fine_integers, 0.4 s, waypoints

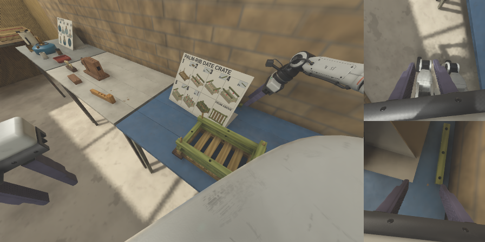R 435 -631 900, 37 17 -91, 43 -91 0, 72. L 327 169 1038, 0 -1 -100, 26 -97 1, 42. Base. Camera 139 -37 1331, 59 -32 -75, -48 -88 0
43492,-63095,89972,-29191,-6530,-6210,7232,32685,16884,103817,31087,4111,16,4233,0,0,0

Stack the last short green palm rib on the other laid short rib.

50092,-63238,84117,-29522,-6643,-6398,7232,32692,16876,103814,31090,4111,9,4233,-3,1,-6
